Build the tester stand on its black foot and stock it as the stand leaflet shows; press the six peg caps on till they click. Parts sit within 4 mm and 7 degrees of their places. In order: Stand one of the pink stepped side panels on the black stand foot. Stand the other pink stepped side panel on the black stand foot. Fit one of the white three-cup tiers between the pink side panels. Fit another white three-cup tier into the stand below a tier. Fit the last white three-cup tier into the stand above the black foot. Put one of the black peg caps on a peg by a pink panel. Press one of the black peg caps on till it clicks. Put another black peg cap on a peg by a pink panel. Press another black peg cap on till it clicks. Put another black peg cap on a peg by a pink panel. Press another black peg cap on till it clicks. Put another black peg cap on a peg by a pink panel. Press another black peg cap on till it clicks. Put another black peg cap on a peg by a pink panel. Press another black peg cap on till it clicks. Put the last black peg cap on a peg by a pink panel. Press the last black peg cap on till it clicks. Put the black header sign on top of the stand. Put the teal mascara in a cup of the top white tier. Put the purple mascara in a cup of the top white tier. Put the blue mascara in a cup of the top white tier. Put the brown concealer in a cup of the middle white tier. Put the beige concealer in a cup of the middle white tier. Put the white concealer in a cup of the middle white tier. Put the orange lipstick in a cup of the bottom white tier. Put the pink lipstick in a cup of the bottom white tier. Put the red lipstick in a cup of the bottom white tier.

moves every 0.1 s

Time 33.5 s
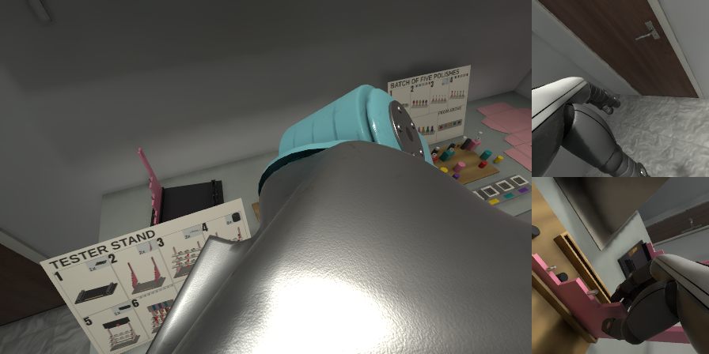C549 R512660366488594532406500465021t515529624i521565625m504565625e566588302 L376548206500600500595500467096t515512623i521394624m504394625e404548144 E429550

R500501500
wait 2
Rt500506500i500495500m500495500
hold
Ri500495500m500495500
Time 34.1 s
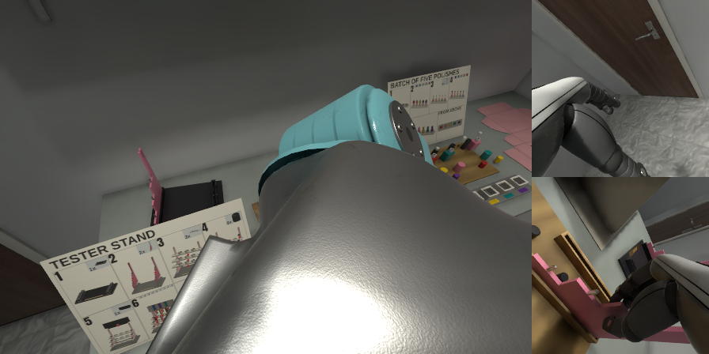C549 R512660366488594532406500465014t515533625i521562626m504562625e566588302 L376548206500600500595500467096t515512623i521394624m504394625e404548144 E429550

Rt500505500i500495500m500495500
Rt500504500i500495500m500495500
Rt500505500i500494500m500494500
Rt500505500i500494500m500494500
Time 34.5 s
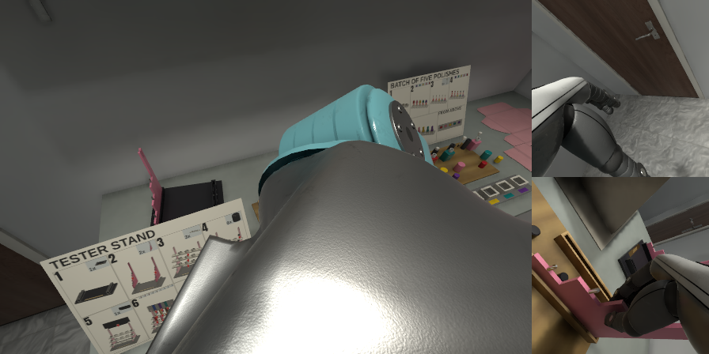C549 R512660366488594532406500465004t515537625i521556626m504556626e566588302 L376548206500600500595500467096t515512623i521394624m504394625e404548144 E429550

Rt500500499m500499500
Rt501512496i499493497m500497498
Rt503524489i499487493m501493495
Rt504533484i498482490m501490494
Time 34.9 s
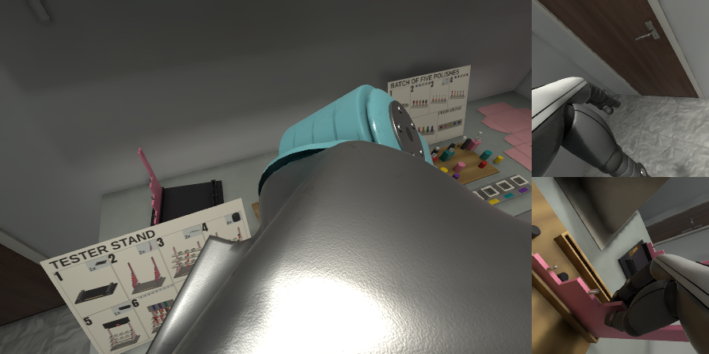C549 R512660366488594532406500465001t515538624i521554625m504555625e566588302 L376548206500600500595500467096t515512623i521394624m504394625e404548144 E429550

Rt504530485
Ri497481491
R500499500
R501492500
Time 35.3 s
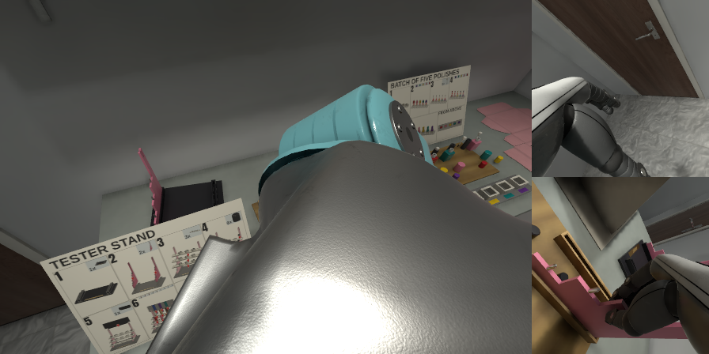C549 R512660366488594532406500465000t515540624i520554625m505555625e566588302 L376548206500600500595500467096t515512623i521394624m504394625e404548144 E429550

R501484501
R499477501
R494474502
R481477505501501500500
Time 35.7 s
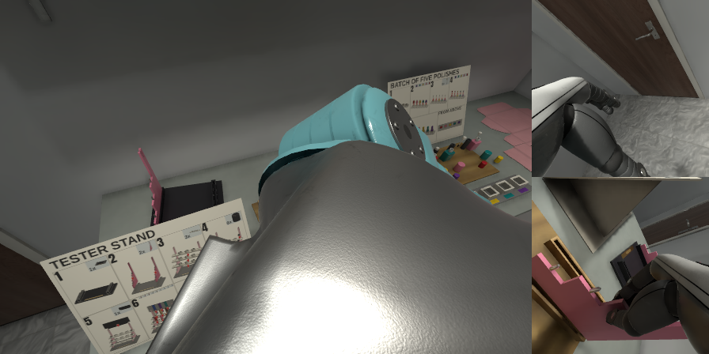C549 R512651366488594532406500465000t515540624i519555625m505555625e569584303 L376548206500600500595500467096t515512623i521394624m504394625e404548144 E429550

R468484507501502501500
R458491509501503501500
R453495510501504501500
R450496511502504501500
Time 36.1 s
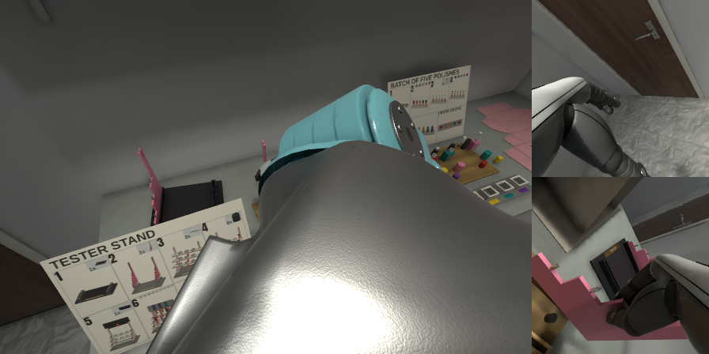C549 R496647370489594534405500469000t515540624i519555625m505555625e565586309 L376548206500600500595500467096t515512623i521394624m504394625e404548144 E429550

R449496510502504500500
R449496509502504500500
R449495510502504501500
R450496510502504501500t504528487i501479490
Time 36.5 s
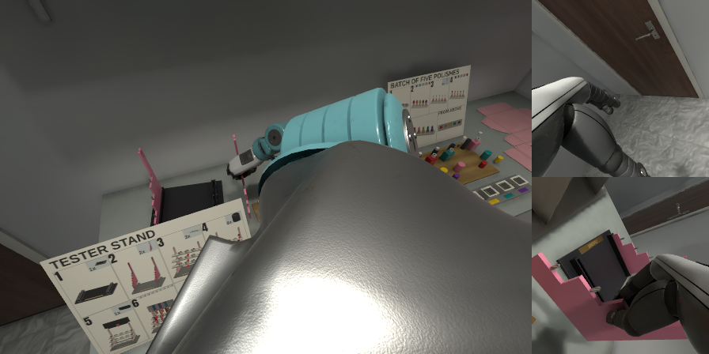C549 R471645375491592537403500475000t515540624i519555625m505555625e550592320 L376548206500600500595500467096t515512623i521394624m504394625e404548144 E429550

R450498511502504501500
R451503511501504501500e458513513
R453506510501504501500e457513509
R466510506
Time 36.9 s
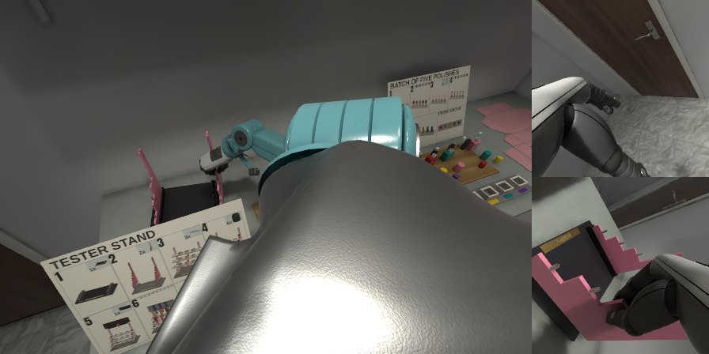C549 R451647380492592539402500481000t515540624i519555625m505555625e533597325 L376548206500600500595500467096t515512623i521394624m504394625e404548144 E429550

R481510503501501500500
R493507501
hold
hold
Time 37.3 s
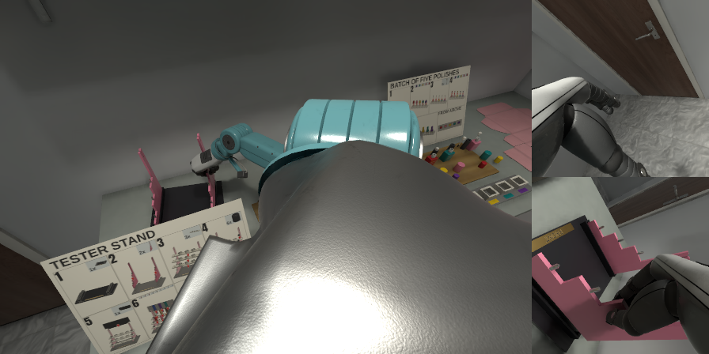C549 R448650380493591540402500482000t515540624i519555625m505555625e531598325 L376548206500600500595500467096t515512623i521394624m504394625e404548144 E429550

hold
R502505500498497503500
R503509501497494505500
R503506501498495504500
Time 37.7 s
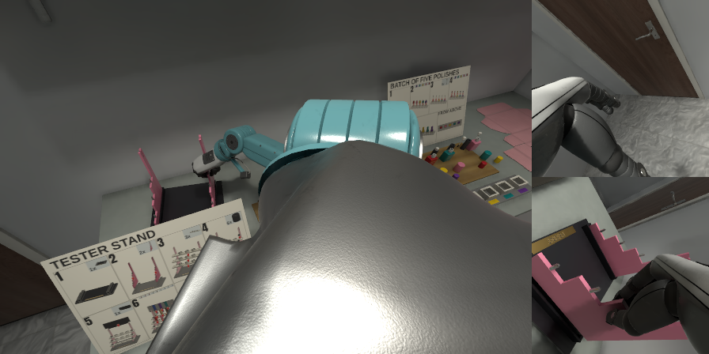C549 R449652380488592537403496478000t515540624i519555625m505555625e532597326 L376548206500600500595500467096t515512623i521394624m504394625e404548144 E429550

hold
R500500500
hold
hold
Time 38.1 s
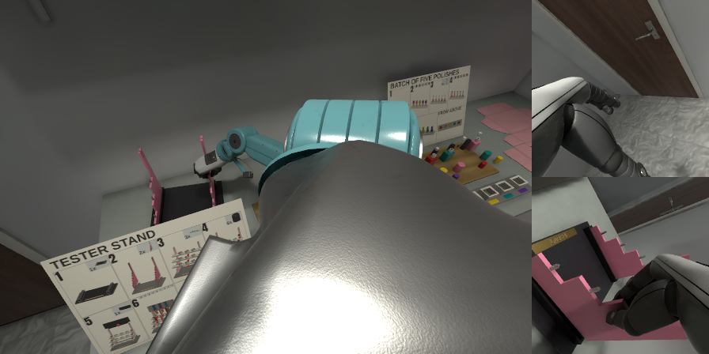C549 R449652380486592536403495476000t515540624i519555625m505555625e532597326 L376548206500600500595500467096t515512623i521394624m504394625e404548144 E429550

R500500501
R499501501499500500500
R499502500
R499503499
